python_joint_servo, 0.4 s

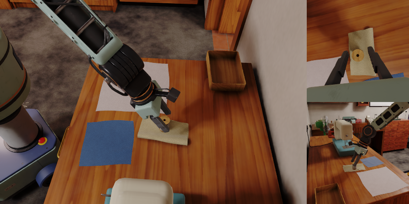R joints 64 55 -3 77 28 24 -42, 373 -683 39, 32 -34 -88, -73 -69 0, 48. Torso joints 58. Camera 97 -955 633, 39 47 -79, 76 -65 -1
arm.servo_j([1.121, 0.964, -0.053, 1.337, 0.493, 0.418, -0.734])
arm.gripper.move(0.048)
torso.move(0.058)

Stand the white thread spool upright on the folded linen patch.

arm.servo_j([1.140, 0.774, -0.053, 1.509, 0.482, 0.440, -0.747])
